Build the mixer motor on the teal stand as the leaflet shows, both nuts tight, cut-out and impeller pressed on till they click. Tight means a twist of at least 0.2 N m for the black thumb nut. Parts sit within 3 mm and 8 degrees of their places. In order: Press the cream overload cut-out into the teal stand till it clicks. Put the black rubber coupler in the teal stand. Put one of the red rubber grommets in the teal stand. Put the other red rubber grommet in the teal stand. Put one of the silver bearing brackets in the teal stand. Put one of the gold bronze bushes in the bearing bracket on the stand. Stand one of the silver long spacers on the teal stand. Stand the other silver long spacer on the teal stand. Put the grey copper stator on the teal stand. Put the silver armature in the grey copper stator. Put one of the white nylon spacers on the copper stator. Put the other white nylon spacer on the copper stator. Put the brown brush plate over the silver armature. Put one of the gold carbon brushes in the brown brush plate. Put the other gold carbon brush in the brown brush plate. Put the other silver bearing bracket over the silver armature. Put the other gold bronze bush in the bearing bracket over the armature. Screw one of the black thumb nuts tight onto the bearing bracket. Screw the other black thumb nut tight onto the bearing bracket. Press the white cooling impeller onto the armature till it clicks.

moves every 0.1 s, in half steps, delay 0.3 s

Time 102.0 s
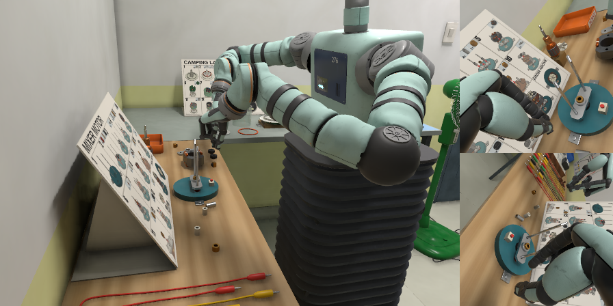C521 R491579492476597495498495400012t513522605i513556606m506537562e505535591 L494569436505598520591504458000t512467605i514458605m505463561e564545367

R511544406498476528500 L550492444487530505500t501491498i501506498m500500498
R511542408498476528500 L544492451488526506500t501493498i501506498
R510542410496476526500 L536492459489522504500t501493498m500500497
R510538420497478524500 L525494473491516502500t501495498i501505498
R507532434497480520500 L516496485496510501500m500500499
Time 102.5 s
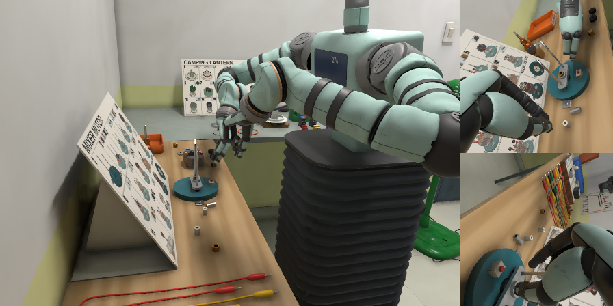C521 R492592466455588486522495403012t513522605i513556606m506537562e501552567 L507567419502600506574503433000t512465605i514457606m505463562e582537360

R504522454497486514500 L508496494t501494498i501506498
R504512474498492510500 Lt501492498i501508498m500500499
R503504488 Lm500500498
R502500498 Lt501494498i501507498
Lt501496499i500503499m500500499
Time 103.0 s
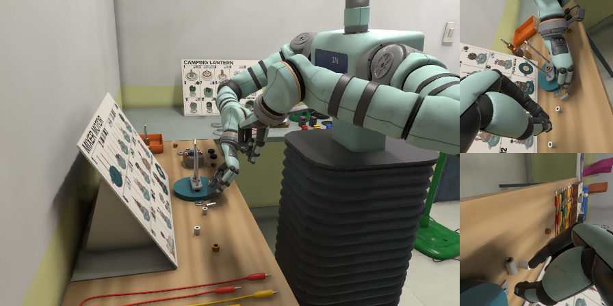C521 R494602445443578475540500408012t513522605i513556606m506537562e502559549 L513567412500600500565500424000t512465605i514456606m505463559e590533358

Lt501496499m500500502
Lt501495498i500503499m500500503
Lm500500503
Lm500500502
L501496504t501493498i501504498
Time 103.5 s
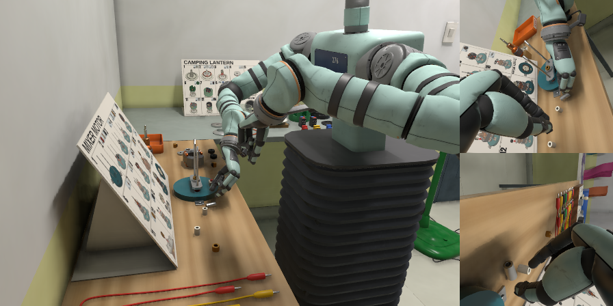C521 R494603443442577474542500409012t513522605i513556606m506537562e502560547 L513566412500600500565500424000t512466605i514457605m505463558e590533358

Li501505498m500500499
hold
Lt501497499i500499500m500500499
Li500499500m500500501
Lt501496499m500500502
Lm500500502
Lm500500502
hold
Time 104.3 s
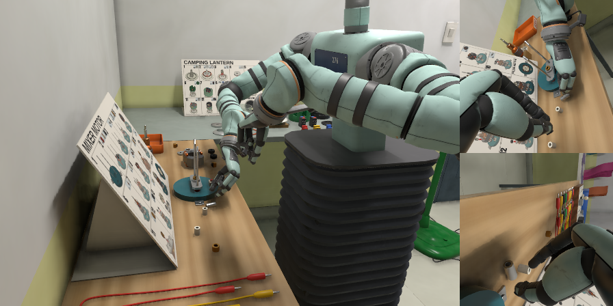C521 R494603443442577474542500409012t513522605i513556606m506537562e502560547 L513566412500600500565500424000t512467605i515458605m505463560e590533358

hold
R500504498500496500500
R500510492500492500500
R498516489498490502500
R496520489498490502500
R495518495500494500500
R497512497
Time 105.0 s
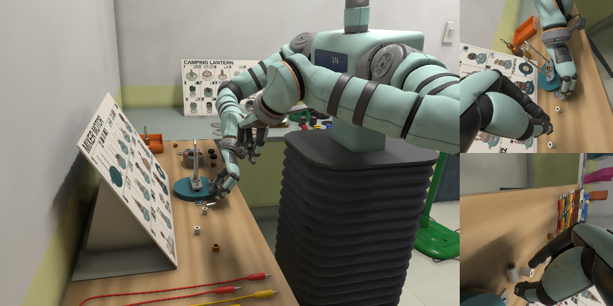C521 R494604442442577472544500410012t513522605i513556606m506537562e502559546 L513566412500600500565500424000t512467605i515458605m505464562e590533358

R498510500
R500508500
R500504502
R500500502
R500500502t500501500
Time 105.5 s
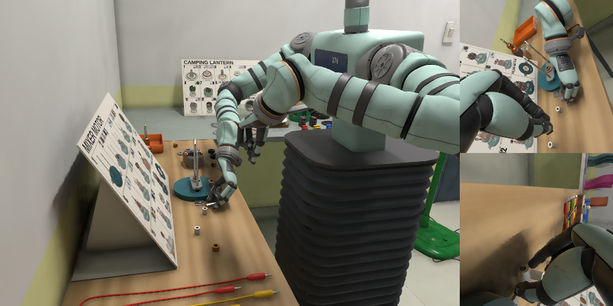C521 R492610440444577469548500412012t513522605i513556606m506537562e502560544 L513566412500600500565500424000t512467605i515458605m505464562e590533358

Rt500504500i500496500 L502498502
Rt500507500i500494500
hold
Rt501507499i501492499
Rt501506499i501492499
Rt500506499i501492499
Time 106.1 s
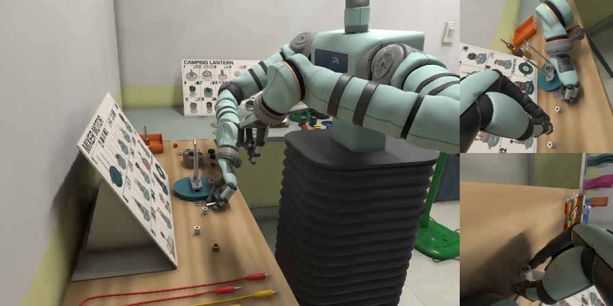C521 R492610439444576469548500413009t512525605i513555606m506537562e503560544 L513567412500600500565500424000t512467605i514458605m505464562e590533358

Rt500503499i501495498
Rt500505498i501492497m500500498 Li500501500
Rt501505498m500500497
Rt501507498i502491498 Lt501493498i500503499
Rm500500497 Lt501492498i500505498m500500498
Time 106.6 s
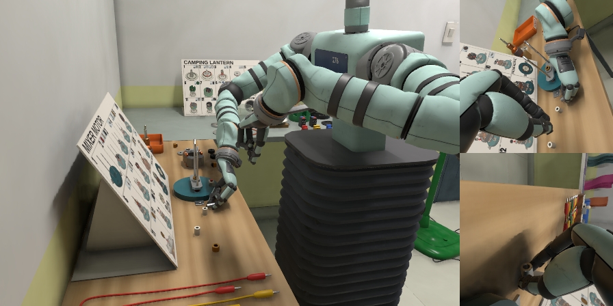C521 R492610439444576469548500413002t512530605i513551606m506537562e503560544 L513567412500600500565500424000t512467605i514458605m505464562e590533358

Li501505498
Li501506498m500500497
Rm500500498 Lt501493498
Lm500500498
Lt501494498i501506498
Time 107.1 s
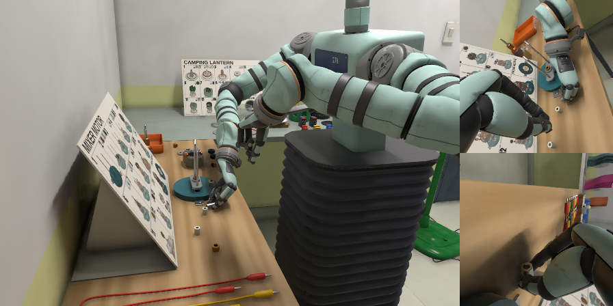C521 R492610439444576469548500412001t513530604i513551606m506537558e503560544 L513566412500600500565500424000t512465605i514457605m505463561e590533358

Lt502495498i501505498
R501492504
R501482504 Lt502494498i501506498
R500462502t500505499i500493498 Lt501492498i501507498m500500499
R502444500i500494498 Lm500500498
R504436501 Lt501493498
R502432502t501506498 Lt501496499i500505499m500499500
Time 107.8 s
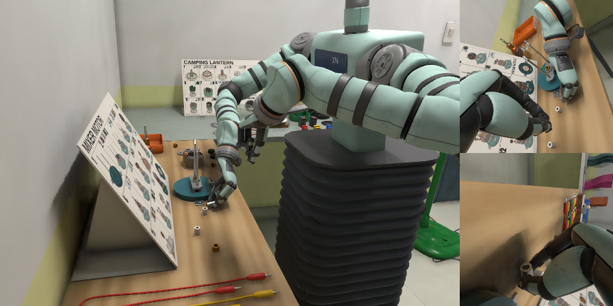C521 R492609440444576469548500412001t513530604i514550606m506537556e502559544 L513567412500600500565500424000t512465605i514456605m505463558e590533358

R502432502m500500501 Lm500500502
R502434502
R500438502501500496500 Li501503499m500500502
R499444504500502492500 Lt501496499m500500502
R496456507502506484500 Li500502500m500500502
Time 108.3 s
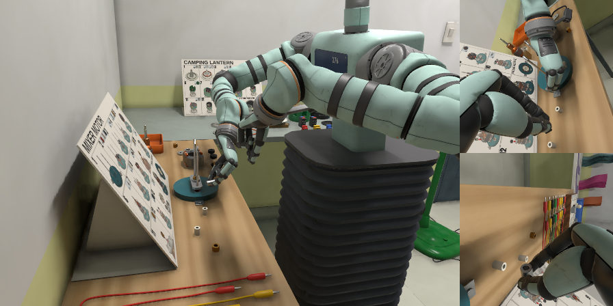C521 R492592440443576469548500412002t513529605i513550606m506537556e497550545 L513567412500600500565500424000t511465605i514457605m505463557e590533358

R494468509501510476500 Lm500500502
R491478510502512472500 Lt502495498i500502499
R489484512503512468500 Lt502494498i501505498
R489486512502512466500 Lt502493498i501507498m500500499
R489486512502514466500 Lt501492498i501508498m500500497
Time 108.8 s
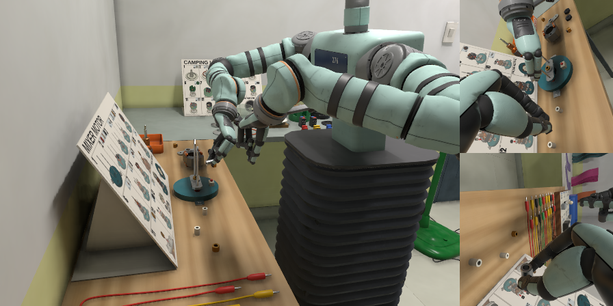C521 R491580441452583472544495410002t513529605i513550606m506537557e493539546 L513567412500600500565500424000t511466605i514457606m505463560e590533358

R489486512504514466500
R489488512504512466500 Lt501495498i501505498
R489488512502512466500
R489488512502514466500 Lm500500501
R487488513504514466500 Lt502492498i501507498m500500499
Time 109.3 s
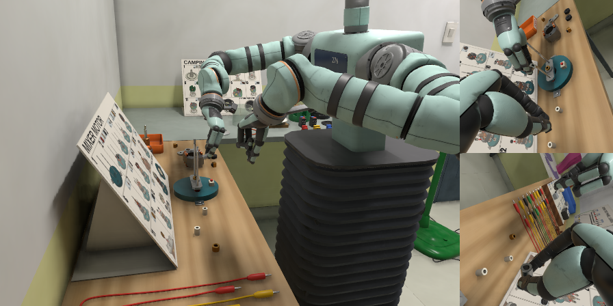C521 R489577443475594478531486406002t513529605i513550606m506537557e492534547 L513567412500600500565500424000t511465605i514457606m505463559e590533358

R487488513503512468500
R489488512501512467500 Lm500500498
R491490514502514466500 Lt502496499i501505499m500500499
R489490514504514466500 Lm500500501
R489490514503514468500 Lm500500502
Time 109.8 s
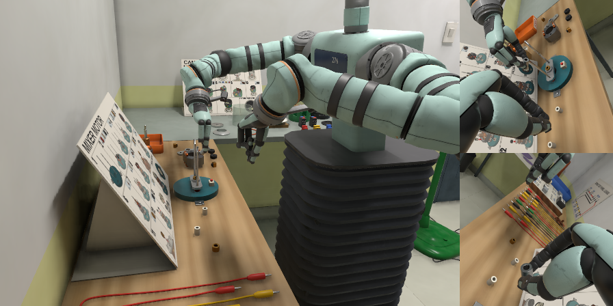C521 R486574447508598482512481402002t513529605i513550606m506537557e492534548 L513567412500600500565500424000t511464605i514456606m505463558e590533358

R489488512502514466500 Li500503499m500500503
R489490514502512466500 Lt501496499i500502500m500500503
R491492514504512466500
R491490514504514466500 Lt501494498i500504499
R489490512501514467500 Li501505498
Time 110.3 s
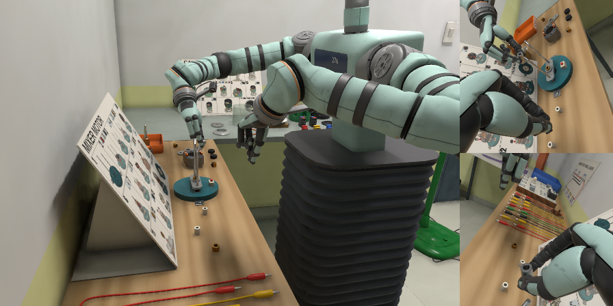C521 R484572450537591481492483402002t513529605i513550606m506537557e492536549 L513567412500600500565500424000t512466605i514458605m505463559e590533358

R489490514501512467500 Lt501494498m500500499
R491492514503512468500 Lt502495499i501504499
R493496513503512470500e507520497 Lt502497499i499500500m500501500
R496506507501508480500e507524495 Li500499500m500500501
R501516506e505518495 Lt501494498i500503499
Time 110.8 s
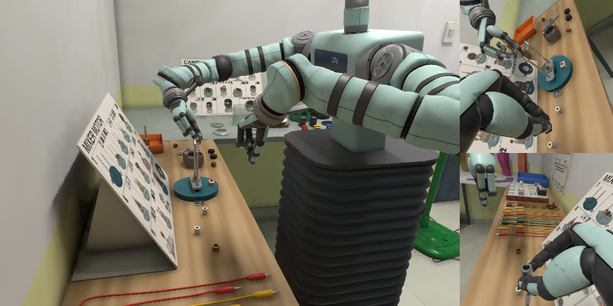C521 R481569453562575477476491403002t513529605i513550606m506537557e493538550 L513567412500600500565500424000t511466605i514458605m505463561e590533358

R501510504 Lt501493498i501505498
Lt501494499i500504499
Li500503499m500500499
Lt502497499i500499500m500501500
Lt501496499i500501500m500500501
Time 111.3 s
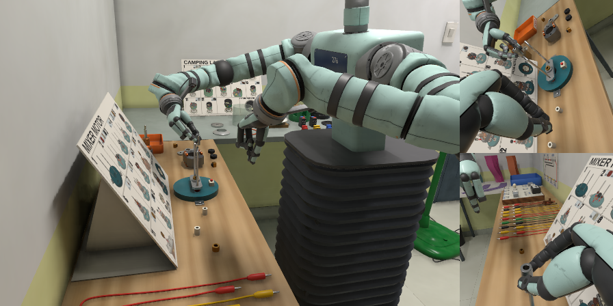C521 R480571454571565474469496405002t513529605i513550606m506537557e494542549 L513566412500600500565500424000t511466605i514458605m505463561e590532358

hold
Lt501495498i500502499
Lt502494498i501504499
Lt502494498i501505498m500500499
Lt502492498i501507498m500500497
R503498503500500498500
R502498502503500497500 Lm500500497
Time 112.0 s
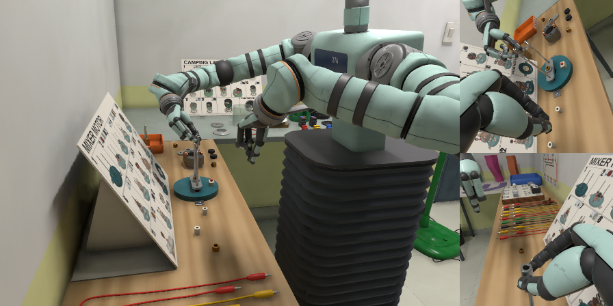C521 R480571454571565474469496405002t513529605i513550606m506537557e494542549 L513567412500600500565500424000t512465605i514457606m505463562e590533358

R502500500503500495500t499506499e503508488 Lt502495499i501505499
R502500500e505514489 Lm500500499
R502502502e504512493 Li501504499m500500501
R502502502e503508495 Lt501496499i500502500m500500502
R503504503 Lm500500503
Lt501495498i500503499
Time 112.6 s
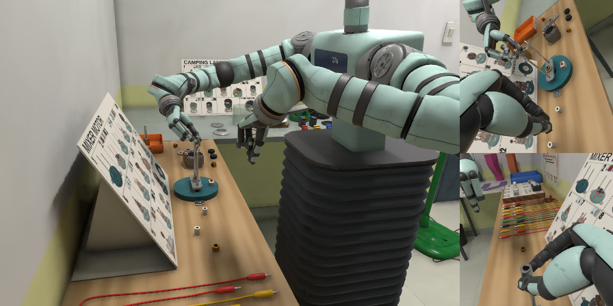C521 R480572454573563475469498405002t512529605i513550606m506537557e495544548 L513567412500600500565500424000t512466605i514458605m505463558e590533358

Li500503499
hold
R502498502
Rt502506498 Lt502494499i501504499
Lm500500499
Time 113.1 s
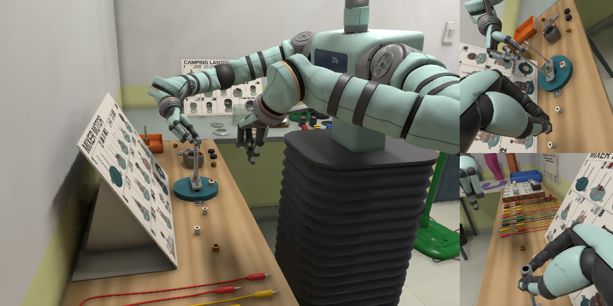C521 R480573454573563475469498405002t512529605i513550606m506537557e495545548 L513567412500600500565500424000t511466605i514458605m505463561e590533358

hold
Lt501495498i500503499
Lt501495498
Lm500500501
Lt502494498
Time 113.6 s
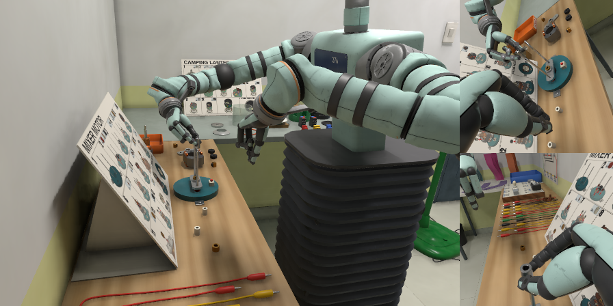C521 R480573454573563475469498405002t513529605i513550606m506537557e495545548 L513567412500600500565500424000t512466606i515458605m505463560e590533358

R502504502 Lt502493498i501505498m500500499
R502516502
R503530503
R503544503 Lt501497499i500499500m500500501
R502552502 Li500499500
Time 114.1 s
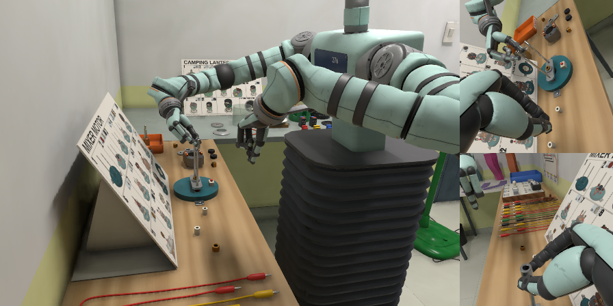C521 R480573454573563475469498405002t513529605i513550606m506537557e495545548 L513567412500600500565500424000t511466605i514457605m505463561e590533358

R502556502 Lm500500502
R503556503
R503554503 Lm500500501
R502548502 Lm500500501
R503542503t500507498
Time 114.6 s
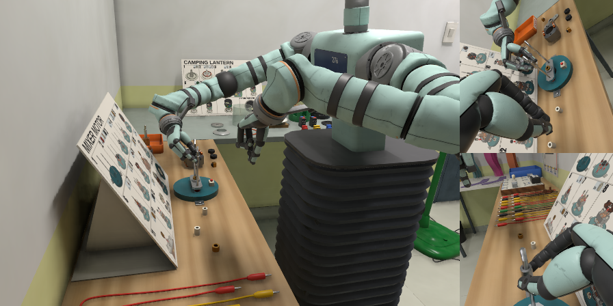C521 R480587454573563475469498405002t513529605i513550606m506537557e498552545 L513567412500600500565500424000t511467605i515459605m505463561e590533358

R503526503i501493498m500500499
R503512503t500505499i501495499
Rt500502500i500498500
R502498502t501499500i500501500m500500501
Rt501498500m500500501
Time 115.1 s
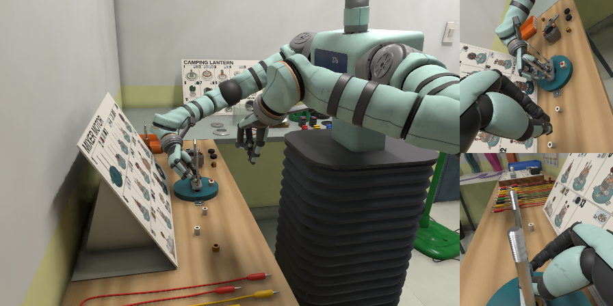C521 R480600454573563475469498405002t512529605i513550606m506537557e502558540 L513567412500600500565500424000t511467605i515459605m505463562e590533358

Rt501498500i500502500
Rt500497500i500502500
Rt500496500i500505500m500500501
Ri500503499m500500502
Rm500499503
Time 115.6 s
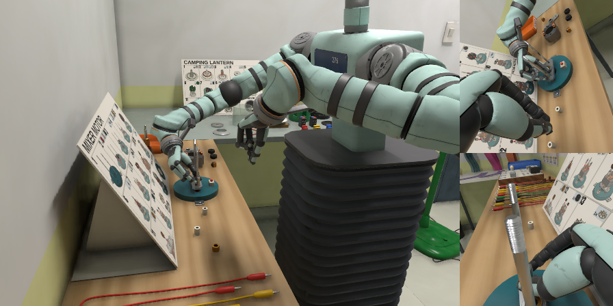C521 R480601454573563475469498405004t513528605i513551606m506537557e502558540 L513567412500600500565500424000t511467605i515459605m505463562e590533358

hold
Rm499500502
R503486503m499500502
R503474503
R502470502
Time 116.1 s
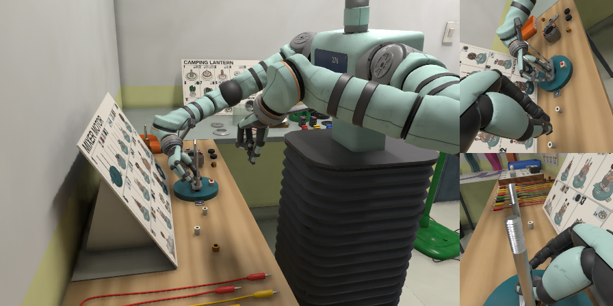C521 R480601454573563475469498405009t513524605i513555605m506536560e502558540 L513567412500600500565500424000t511467605i515458605m505463562e590533358

R502472502i500499500
R502482502
Lt502495499i500501500
R502496500500500500500
Lt502493498i500503499
